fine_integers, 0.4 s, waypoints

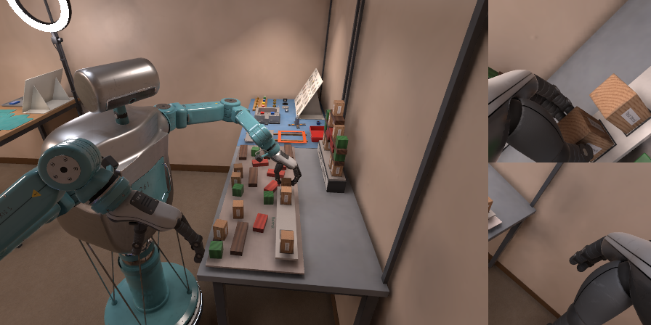R 453 -372 332, 0 0 -100, 98 20 0, 96, tips 15 -12 123, 21 106 124, 4 106 125. L 589 260 85, 0 0 -100, -99 -15 0, 38, tips 15 -21 124, 21 -74 125, 4 -74 125. Base. Camera 698 -674 729, -25 82 -51, 96 28 -3
45329,-37152,33231,19862,24283,34,9600,1504,-1194,12310,2121,10563,12425,406,10616,12530,58949,26012,8509,-23828,20440,18,3840,1522,-2060,12432,2071,-7390,12514,402,-7410,12539,0,0,0

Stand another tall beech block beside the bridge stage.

45339,-37131,33251,19861,24283,33,9600,1501,-1190,12311,2123,10560,12426,403,10614,12531,58472,25363,11974,-23738,20538,15,5228,1512,-1263,12435,2073,-8025,12515,399,-8142,12543,-1,9,1
